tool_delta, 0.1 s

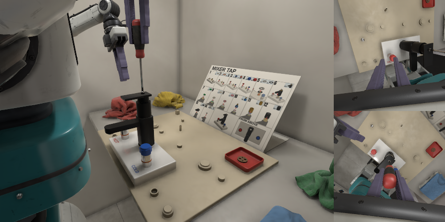R -79 -10 535, -1 100 -1, 91 0 -42, 29. L -166 122 676, 18 94 -28, 50 -33 -80, 24. Base. Camera 382, -1 36 93, 100 2 0

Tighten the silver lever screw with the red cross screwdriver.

R500500504500500500472 L500500500 B500500500
